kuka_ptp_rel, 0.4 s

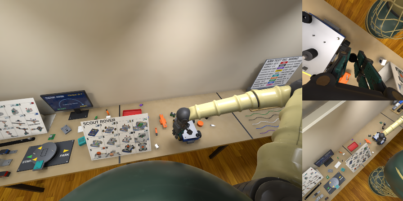R joints 91 61 52 130 64 62 59, 488 -266 885, 1 0 -100, -28 96 0, 21. Torso joints 824. Base. Camera 129 -14 1672, 66 -12 -74, -18 -98 0

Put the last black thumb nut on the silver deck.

PTP_REL {A1 1.55, A2 6.97, A3 -2.93, A4 0.15, A5 -0.98, A6 -1.51, A7 -5.93}
GRIP(0.0)
SET_base({forward 0.1, left 0.0, turn_left 0.06})
